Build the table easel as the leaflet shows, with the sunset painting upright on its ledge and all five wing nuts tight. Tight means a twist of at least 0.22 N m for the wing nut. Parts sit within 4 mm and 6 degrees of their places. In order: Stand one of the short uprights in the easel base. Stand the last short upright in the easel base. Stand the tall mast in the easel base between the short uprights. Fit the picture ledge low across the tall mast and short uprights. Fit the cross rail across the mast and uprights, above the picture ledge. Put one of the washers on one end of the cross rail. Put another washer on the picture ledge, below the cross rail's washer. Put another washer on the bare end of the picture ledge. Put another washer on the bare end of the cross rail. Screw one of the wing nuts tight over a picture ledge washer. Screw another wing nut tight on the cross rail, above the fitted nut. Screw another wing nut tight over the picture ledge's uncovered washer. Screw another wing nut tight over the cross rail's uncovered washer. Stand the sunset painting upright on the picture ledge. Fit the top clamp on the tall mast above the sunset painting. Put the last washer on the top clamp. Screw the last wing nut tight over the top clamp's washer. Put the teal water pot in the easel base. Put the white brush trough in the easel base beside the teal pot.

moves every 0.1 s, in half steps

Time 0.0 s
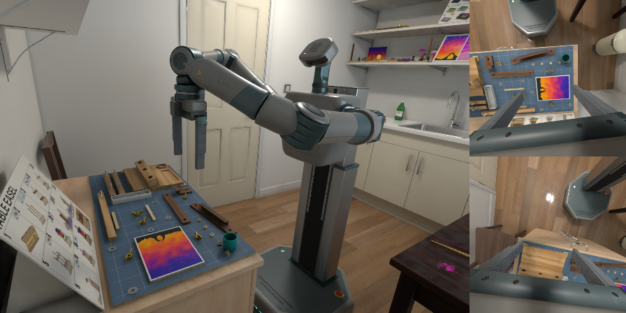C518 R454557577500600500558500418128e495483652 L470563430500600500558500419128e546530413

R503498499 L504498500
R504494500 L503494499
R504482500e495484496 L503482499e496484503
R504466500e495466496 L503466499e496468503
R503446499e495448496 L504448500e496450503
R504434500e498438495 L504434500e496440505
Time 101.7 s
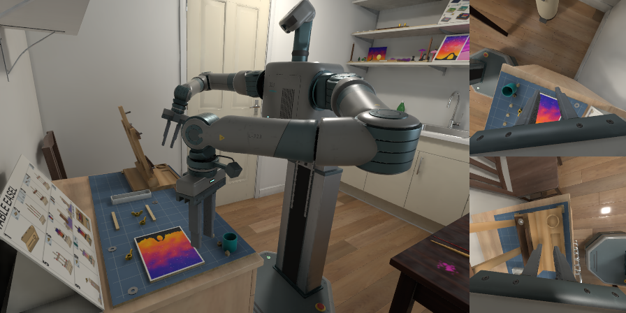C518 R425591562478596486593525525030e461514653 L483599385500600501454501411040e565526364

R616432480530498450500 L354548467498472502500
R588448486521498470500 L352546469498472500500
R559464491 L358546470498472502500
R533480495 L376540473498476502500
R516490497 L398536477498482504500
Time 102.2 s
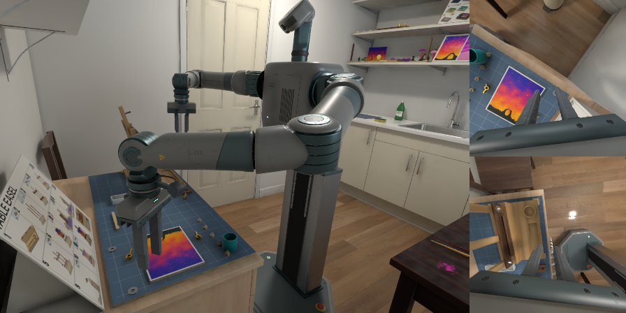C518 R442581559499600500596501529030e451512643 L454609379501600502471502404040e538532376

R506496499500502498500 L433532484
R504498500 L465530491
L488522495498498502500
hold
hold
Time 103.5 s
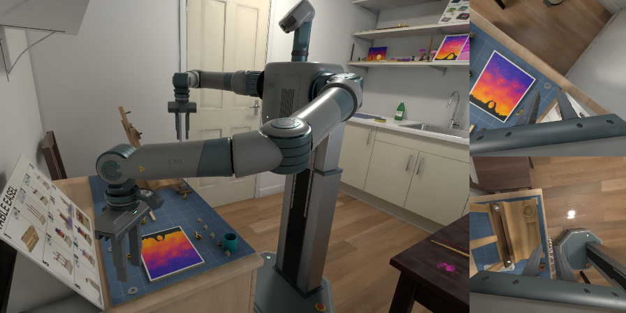C518 R442580558500600500596500528030e450512643 L445615377500600501476500403040e530535382

hold
R502498500 L504514500
L506530501498500500500
L506552501
L506562499e488528517
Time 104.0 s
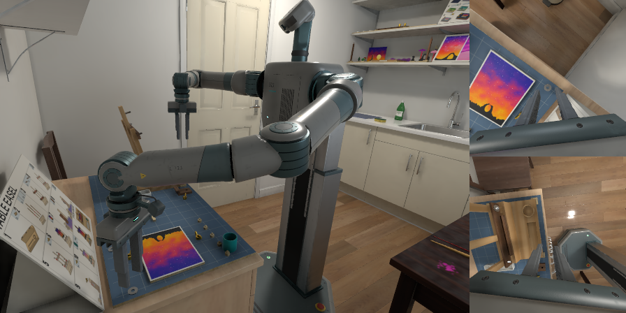C518 R442580558500600500596500528030e450512643 L445620377500600500476500403040e529537383

L504558498
L504546500
L504530500
L502520500
L502510500
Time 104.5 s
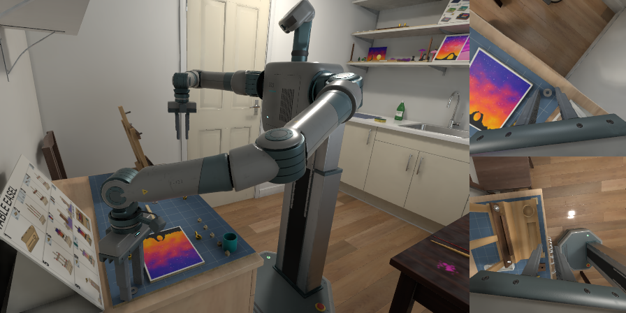C518 R442580558500600500596500528030e450512643 L445629377500600500476500403040e528541385

L502506500
hold
L504500500500500500460
hold
hold
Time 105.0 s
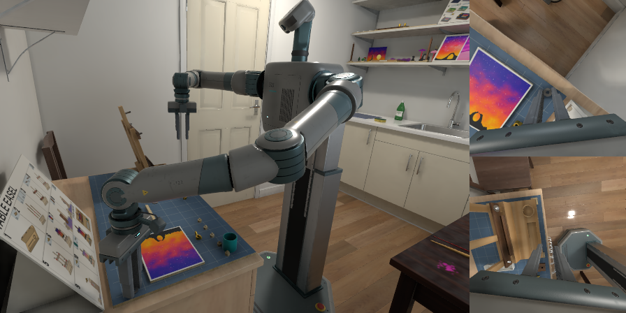C518 R442580558500600500596500528030e450512643 L445629377500600500476500403020e528542386

hold
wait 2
L502482498
L502460498
L502428498
L504408500
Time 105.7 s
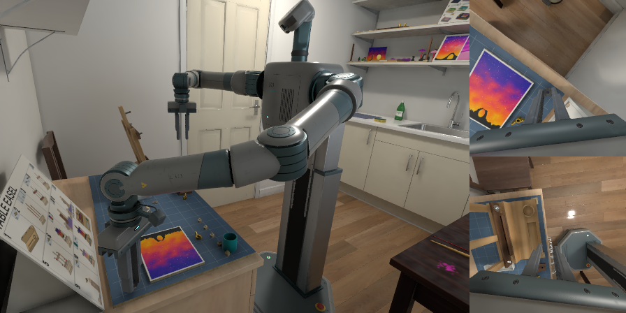C518 R442580558500600500596500528030e450512643 L445623376500600499476499403020e529539384

L504412500
L504432500
L502460500
hold
hold
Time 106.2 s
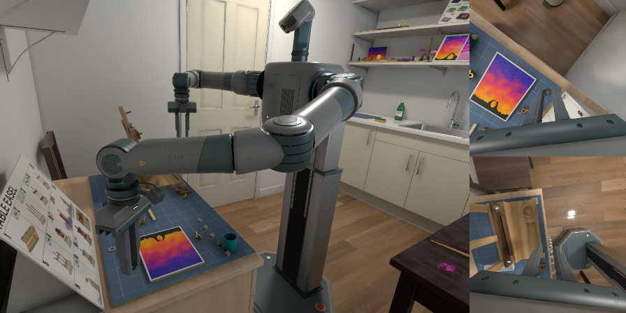C518 R442580558500600500596500528030e450512643 L445612377500600500476500403020e530533382

hold
hold
B498497500
B493489500
B486478500
B480466500
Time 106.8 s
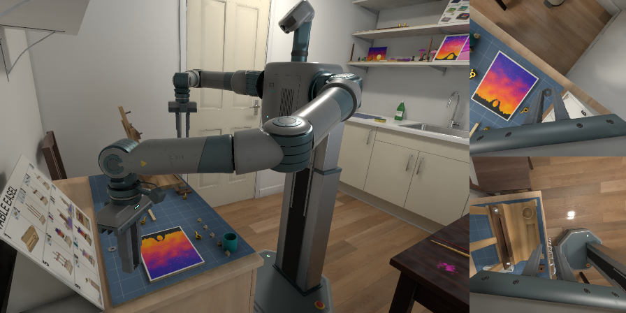C518 R442580562500600501596500528030e451512648 L446613380500600500476501403020e530533386

B474456500
B469449501
B466445501
B466444501
B467446500
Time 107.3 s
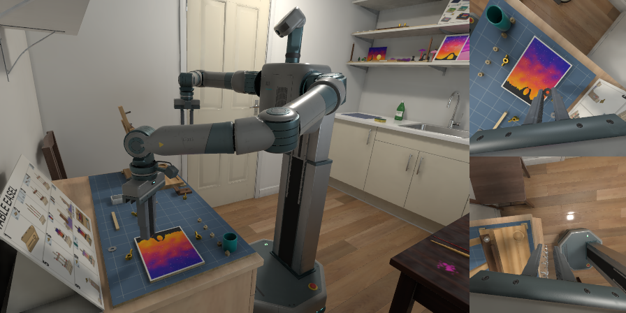C518 R442580593500600500596500528030e450512678 L446612411500600500476500403020e531533416

B470451500
L502500498 B475459500
B481469500
B488480500
hold
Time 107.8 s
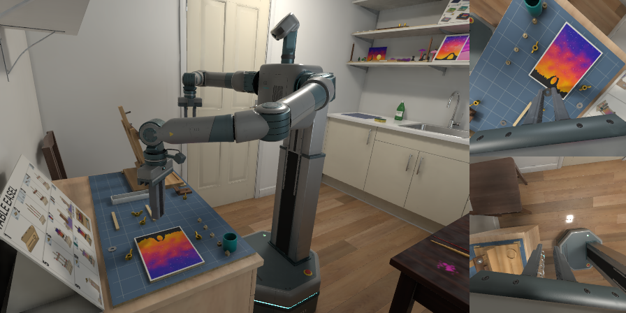C518 R442580616500600500596500528030e450512700 L446612434500600499476499403020e531534439

hold
hold
hold
hold
hold
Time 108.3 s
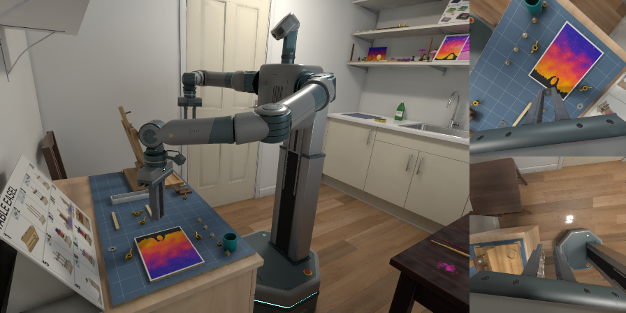C518 R442580615500600500596500528030e450512700 L446612434500600500476500403020e531533439

hold
hold
hold
hold
hold
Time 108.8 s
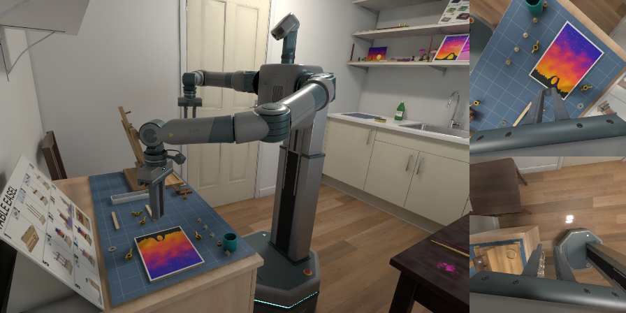C518 R442580616500600500596500528030e450512700 L446612434500600500476500403020e531533439

L504498504
L500496520500504500500
L496496542498510504500
L489496573489522513500
L483494599482536526500
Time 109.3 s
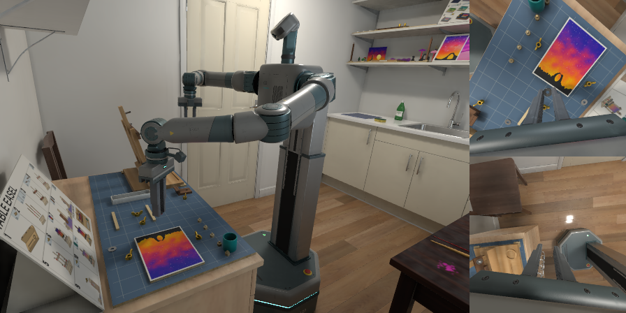C518 R442580616500600500596500528030e450512700 L445612439498600498472497404020e531534439

L477492622471548538500
L471488638460556547500
L466486652451560550500e497514506
L464484657443562549500
L461482661438560547500
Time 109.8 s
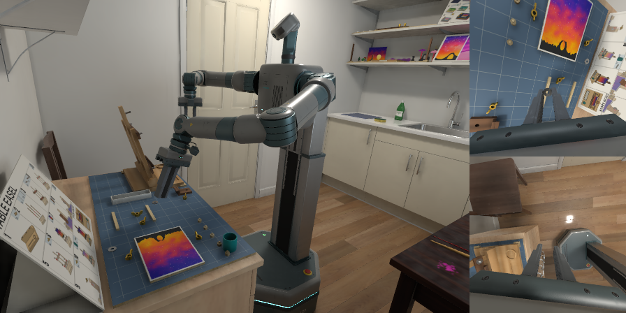C518 R442580616500600500596500528030e450512700 L439610466464590476445459427020e534536438

L461478661430558546500
L462476659426552544500
L462472659420548541500e389534615
L464472659418542537500
L463470661415536532500
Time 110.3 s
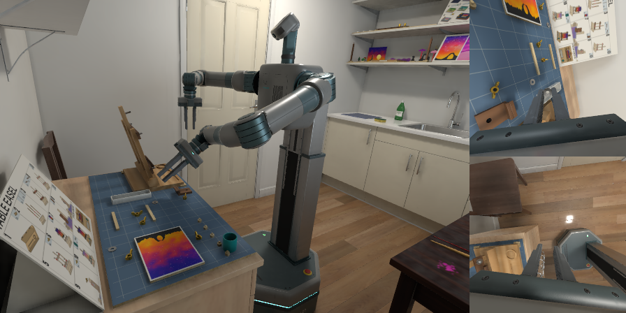C518 R442580616500600500596500528030e450512700 L431606499429556457445418483020e515543456

L466474650422528523500e391522665
L472478634433522512500e410510653
L477484598451516504500
L481492558470510497500
L486498525
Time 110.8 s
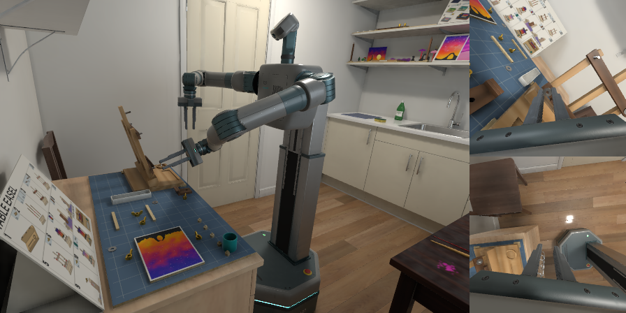C518 R442580616500600500596500528030e450512700 L424603524418528450454416529020e498546484

hold
hold
hold
L500498500
L496502500
